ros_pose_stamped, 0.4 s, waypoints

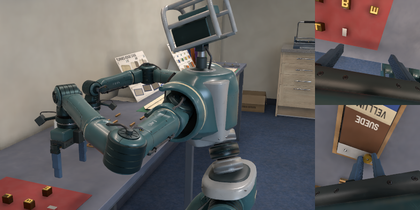R 488 -35 34, -1 -1 -100, -55 83 0, 21. L 311 388 115, 0 0 -100, -2 -100 0, 109. Base. Camera -267 1193 557, 35 -90 -26, -93 -36 0
right_pose: {position: {x: 0.4877, y: -0.0349, z: 0.0342}, orientation: {x: 0.289, y: -0.957, z: 0.002, w: 0.004}}
right_gripper: {position: 0.0211}
left_pose: {position: {x: 0.3111, y: 0.3877, z: 0.1155}, orientation: {x: -1.000, y: 0.012, z: -0.002, w: 0.001}}
left_gripper: {position: 0.1089}
base: {forward: 0.0000, left: 0.0000, turn_left: 0.000}

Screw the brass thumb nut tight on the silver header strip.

right_pose: {position: {x: 0.4879, y: -0.0350, z: 0.0342}, orientation: {x: -0.157, y: -0.988, z: 0.006, w: 0.001}}
right_gripper: {position: 0.0099}
left_pose: {position: {x: 0.3111, y: 0.3876, z: 0.1152}, orientation: {x: -1.000, y: 0.011, z: -0.002, w: 0.001}}
base: {forward: -0.0001, left: -0.0001, turn_left: 0.000}
